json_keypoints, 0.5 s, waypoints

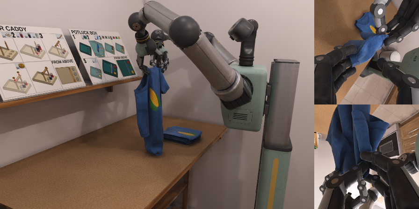R 448 47 1223, -33 69 -64, -89 -46 -4, 0, tips 0 -6 145, 23 -1 144, 0 10 149, -23 -3 144. L 459 126 1237, -8 -57 -82, -82 -42 38, 37, tips 0 28 145, 23 -26 147, 0 -27 146, -23 -27 147. Base. Camera -13 1366 1363, 33 -92 -22, -94 -34 4
{"right": {"points": [487.1, -35.8, 1300.3, 456.6, 51.7, 1223.4, 438.8, 42.6, 1222.6], "thumb": [0.0, -6.4, 145.1], "index": [23.0, -1.4, 143.6], "middle": [0.0, 10.4, 149.1], "ring": [-23.0, -3.2, 144.4]}, "left": {"points": [468.8, 194.6, 1334.8, 435.2, 113.9, 1247.7, 482.4, 138.0, 1226.0], "thumb": [0.0, 28.3, 145.3], "index": [23.0, -26.5, 147.1], "middle": [0.0, -26.7, 146.5], "ring": [-23.0, -26.7, 146.9]}, "base": [0.0, 0.0, 0.000]}

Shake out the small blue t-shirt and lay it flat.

{"right": {"points": [488.7, -35.4, 1300.1, 456.5, 51.8, 1223.4, 438.8, 42.4, 1222.8], "thumb": [0.0, 7.2, 138.1], "index": [23.0, -1.7, 143.5], "middle": [0.0, -4.5, 143.2], "ring": [-23.0, -5.0, 143.0]}, "left": {"points": [470.5, 208.3, 1354.4, 433.1, 125.2, 1269.3, 488.7, 154.1, 1243.6], "thumb": [0.0, 32.8, 144.8], "index": [23.0, -30.9, 146.4], "middle": [0.0, -32.2, 146.3], "ring": [-23.0, -30.9, 146.5]}}
